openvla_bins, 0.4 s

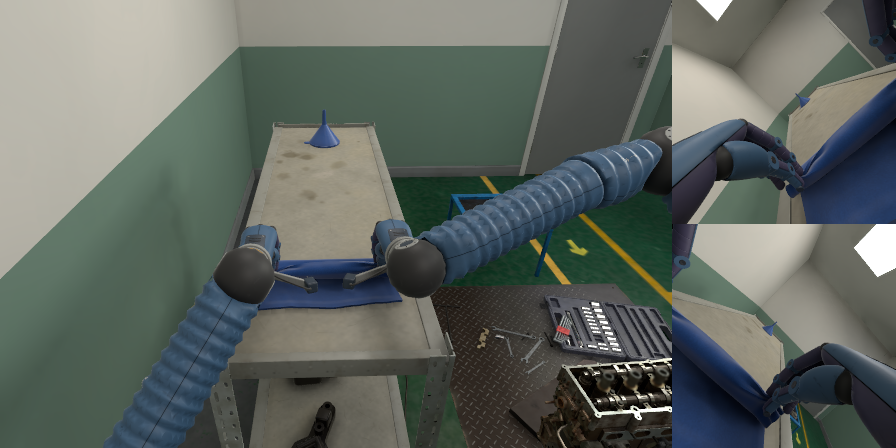R 92 75 864, -3 46 89, -5 -89 45, 3, tips 15 28 145, 23 46 143, 6 46 144, -10 42 138. L -131 84 850, -4 45 89, 5 89 -45, 0, tips 15 -29 144, 23 -41 142, 6 -45 143, -10 -42 138. Camera 1616, 0 -86 -52

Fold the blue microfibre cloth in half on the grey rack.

128 128 128 128 128 128 0 128 128 128 128 128 128 128 128 128 128 128 128 129 126 128 128 128 128 0 128 128 128 128 128 128 128 128 128 128 128 128
